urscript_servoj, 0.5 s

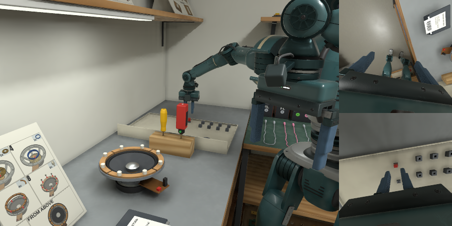R joints 85 117 -128 50 114 -58 69, -53 -792 78, -11 -8 -99, -63 78 1, 28. L joints 102 32 -83 96 -79 101 -115, 456 120 336, 0 0 -100, 0 -100 0, 110. Torso joints 468. Base. Camera 852 353 524, -53 -79 -30, -83 55 2
servoj([1.4774, 2.0386, -2.2359, 0.8721, 1.9977, -1.0089, 1.2000]) # right
rq_move(190) # right
servoj([1.7718, 0.5656, -1.4567, 1.6765, -1.3756, 1.7702, -2.0015]) # left
rq_move(0) # left
set_torso([0.468])
set_base([0.000, 0.000, 0.0000])

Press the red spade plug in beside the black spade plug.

servoj([1.6114, 2.0171, -2.3894, 0.7926, 2.0147, -0.9679, 1.2188]) # right
set_base([0.000, 0.000, 0.0002])
